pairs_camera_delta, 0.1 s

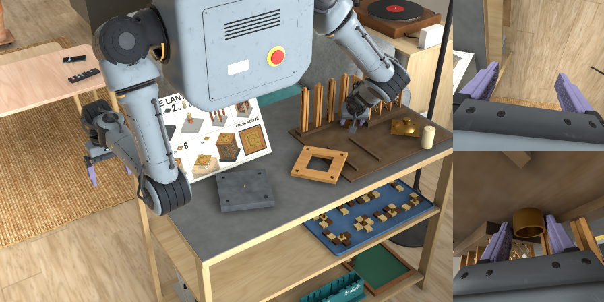R 471 -113 2021, 9 32 94, -99 -1 10, 58. L -338 70 1569, 5 81 59, -87 32 -36, 94. Base. Camera 1966, -5 -81 -59

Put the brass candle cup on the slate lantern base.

R: position x=+0 y=+0 z=+0 rotation rx=+0.0 ry=+0.1 rz=+0.0 grip=-3 | L: position x=+0 y=+0 z=+0 | base forward=+0 left=+0 turn_left=+0.0
